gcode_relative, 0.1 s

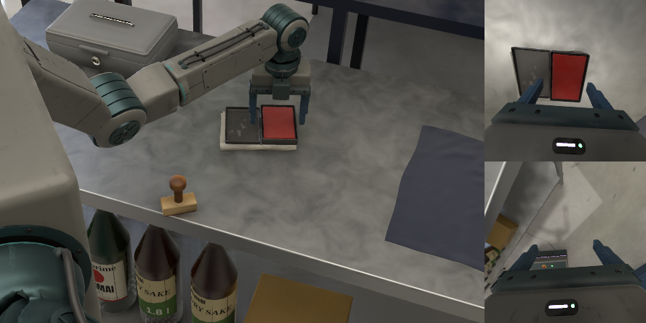R 725 -240 35, 0 0 -100, 0 -100 0, 110. L 652 468 40, 0 -1 -100, 91 -42 0, 87. Camera 86 -509 975, 33 65 -69, 90 -42 3

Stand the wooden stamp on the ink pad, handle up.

T2 G91 G1 X-20.6 Y-8.2 Z10.5 A-1.1 B0.6 C0.8 S64.6
